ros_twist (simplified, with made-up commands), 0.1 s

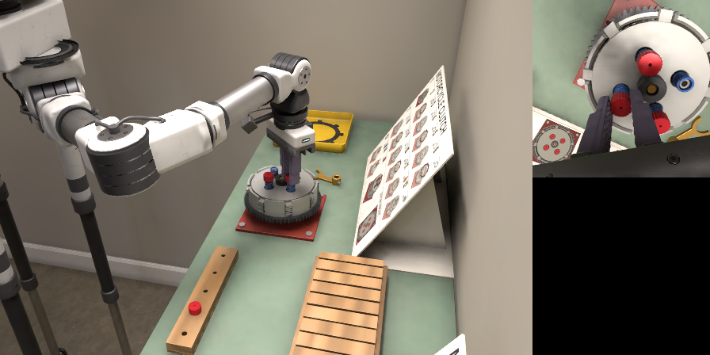R 697 83 119, 1 0 -100, -70 72 0, 20. Base. Camera 895 -813 685, -23 82 -53, 97 25 -3

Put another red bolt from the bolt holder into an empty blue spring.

twist: {linear: {x: -0.009, y: -0.001, z: -0.001}, angular: {x: 0.02, y: 0.02, z: -0.35}}
gripper: {position: 0.000}
cmd_vel: {linear: {x: 0.000, y: 0.000}, angular: {z: 0.00}}
